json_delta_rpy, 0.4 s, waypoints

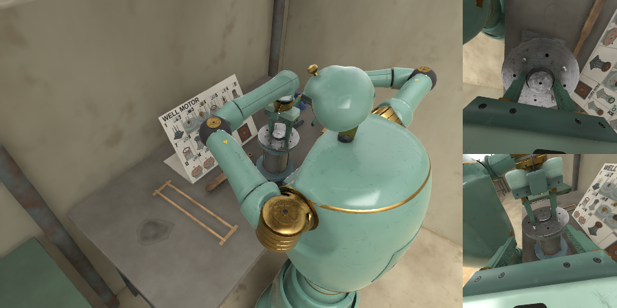R 351 -234 258, 1 95 -31, 100 -1 0, 100. L 365 -123 233, 0 0 -100, 100 10 0, 56. Base. Camera -113 577 952, 51 -49 -70, -70 -71 -1

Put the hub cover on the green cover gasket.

{"right": {"position": {"x": 0.4, "y": -0.1, "z": -0.4}}, "left": {"position": {"x": -0.2, "y": 0.8, "z": 11.6}, "rotation": {"roll": 0.2, "pitch": 0.0, "yaw": 0.0}}, "base": {"forward": -0.2, "left": -0.4, "turn_left": 0.0}}
